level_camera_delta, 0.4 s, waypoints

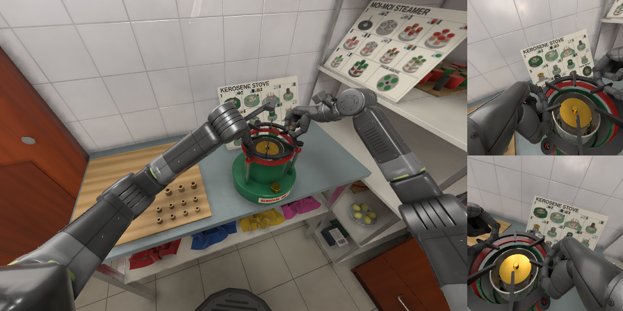R 190 396 503, -42 91 -7, -27 -5 96, 0, tips 18 36 106, 19 52 108, 7 45 63, -10 43 56, -22 42 51. L 51 397 463, 40 90 15, 27 5 -96, 0, tips 19 -36 107, 23 -52 109, 7 -46 63, -10 -43 56, -22 -42 51. Base. Head 5 45. Camera 630, 0 71 70, 100 0 0

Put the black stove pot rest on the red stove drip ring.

R500511500500500500501t501507497i501494497m500500500r500500500l500500500 L500511500500500500500t501493497i498508494m500500500r499501500l500500500 B500500500
